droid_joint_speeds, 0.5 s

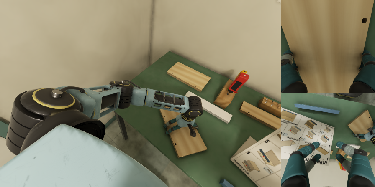R joints 64 79 -50 136 83 -90 -44, 407 -262 316, 34 5 -94, -15 99 0, 41, tips 19 -28 131, 19 28 131, -19 28 131, -19 -28 131. L joints 47 19 -74 78 51 -81 17, 458 64 6, 0 -1 -100, -78 63 -1, 112, tips 19 83 120, 19 -86 119, -19 -84 120, -19 86 119. Torso joints 757. Base. Head 42 52. Camera 108 48 669, 46 41 -79, 66 -75 0

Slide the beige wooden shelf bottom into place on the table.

[0.00, 0.00, 0.00, 0.00, 0.00, 0.00, 0.00, 0.63, 0.000, 0.000, 0.000, 0.000, 0.000, 0.000, 0.000, 0.000, 0.000, 0.000, 0.000, 0.000, 0.06, -0.01, -0.11, 0.00, 0.06, 0.04, -0.66, 0.00, -0.001, 0.003, -0.001, 0.000, 0.000, 0.000, 0.000, -0.003, -0.002, 0.000, -0.002, 0.000, 0.000, 0.000, 0.000, 0.000, 0.00, 0.00]
